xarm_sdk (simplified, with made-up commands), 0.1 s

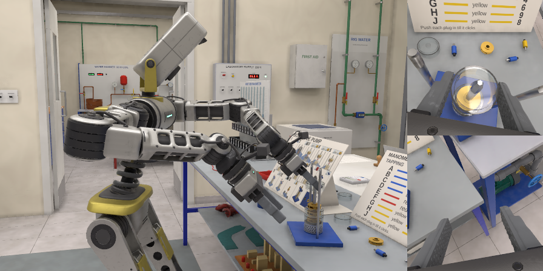R 453 -360 187, 72 1 -69, 1 -100 0, 65. L 592 -44 175, 72 4 -70, 6 -100 0, 57. Base. Camera 382 -1194 476, -12 98 -13, 99 13 1
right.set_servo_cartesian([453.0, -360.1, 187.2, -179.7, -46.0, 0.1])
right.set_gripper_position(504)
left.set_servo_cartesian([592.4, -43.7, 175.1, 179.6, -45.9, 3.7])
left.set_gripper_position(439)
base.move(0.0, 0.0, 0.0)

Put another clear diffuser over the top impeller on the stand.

right.set_servo_cartesian([453.2, -359.8, 187.4, -179.7, -46.0, 0.1])
left.set_servo_cartesian([592.5, -43.8, 144.0, 179.6, -45.9, 3.8])
left.set_gripper_position(376)
